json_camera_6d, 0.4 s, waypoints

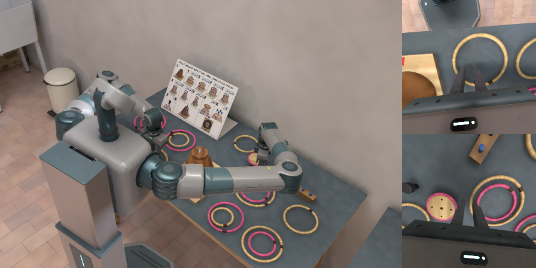R 284 177 1866, -4 74 67, -30 63 -72, 22. L -223 117 1904, -4 74 67, -79 -43 43, 22. Base. Camera 1410, 4 -74 -67
{"right": {"position": [0.284, 0.177, 1.866], "rotation": [0.954, 0.226, -0.195, -0.296, 0.630, -0.718], "gripper": 0.022}, "left": {"position": [-0.223, 0.117, 1.904], "rotation": [-0.611, 0.511, -0.605, -0.790, -0.432, 0.435], "gripper": 0.022}, "base": [0.000, 0.000, 0.000]}

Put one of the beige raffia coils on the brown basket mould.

{"right": {"position": [0.281, 0.202, 1.883], "rotation": [0.954, 0.226, -0.195, -0.296, 0.630, -0.718], "gripper": 0.022}, "left": {"position": [-0.223, 0.117, 1.904], "rotation": [-0.611, 0.511, -0.605, -0.791, -0.432, 0.434], "gripper": 0.022}, "base": [0.000, 0.000, 0.000]}
